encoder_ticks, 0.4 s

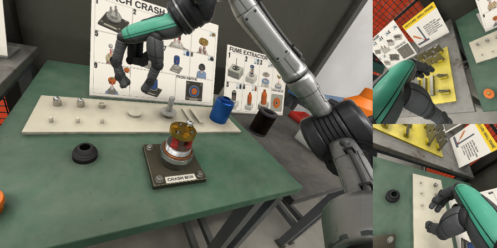R joints 127 67 -72 104 105 -81 0, 556 -228 131, -1 0 -100, 74 68 0, 25, tips 15 27 124, 23 66 125, 6 67 125, -9 40 66, -21 39 59. L joints 148 33 -64 100 92 -115 66, 469 83 285, 0 0 -100, -100 0 0, 96, tips 15 12 123, 21 -106 124, 4 -106 125, -13 -107 122, -28 -104 102. Torso joints 61. Base. Head -42 14. Camera 253 -62 271, 56 -65 -51, -61 -74 27
3491,2810,1234,3234,3239,1124,2042,25,15,27,124,23,66,125,6,67,125,-9,40,66,-21,39,59,3734,2427,1319,3181,3095,744,2802,96,15,12,123,21,-106,124,4,-106,125,-13,-107,122,-28,-104,102,61,0,0,2048,1571,2207

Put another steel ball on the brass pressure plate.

3505,2676,1186,3099,3192,1158,2045,25,15,27,124,23,66,125,6,67,125,-9,40,65,-21,39,59,3740,2424,1322,3177,3097,741,2801,96,15,12,123,21,-106,124,4,-106,125,-13,-107,122,-28,-104,102,59,0,0,2048,1571,2207
